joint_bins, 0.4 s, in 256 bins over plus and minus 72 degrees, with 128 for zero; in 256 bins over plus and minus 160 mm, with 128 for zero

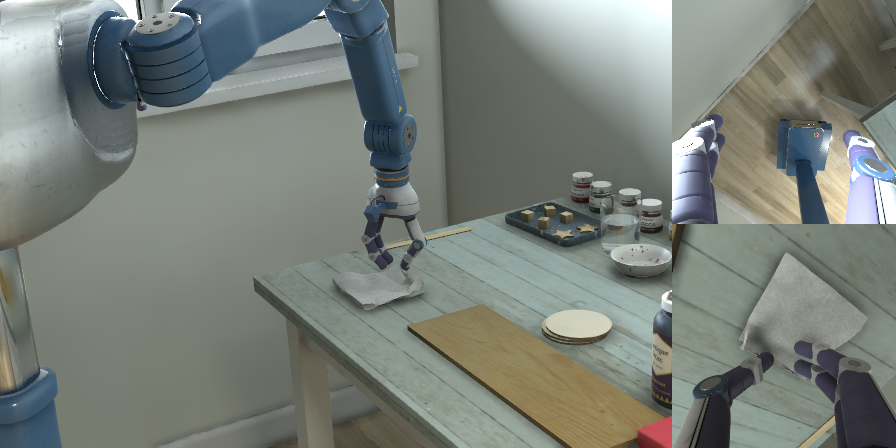R joints 109 24 84 -12 -21 -90, 544 -376 55, 5 4 -100, 20 98 4, 21, tips 0 -20 145, 12 19 146, -12 18 146. L joints 128 0 67 0 -60 90, 659 225 307, 0 0 -100, 0 -100 0, 126, tips 0 75 145, 12 -74 147, -12 -74 147. Torso joints 807. Camera -1117 -874 759, 88 32 -34, 31 -95 -8

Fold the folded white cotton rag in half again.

126 129 126 135 128 148 49 128 126 129 128 129 128 128 130 128 128 128 128 128 128 128 255 128 128 128 128 128 128 128 128 128 128
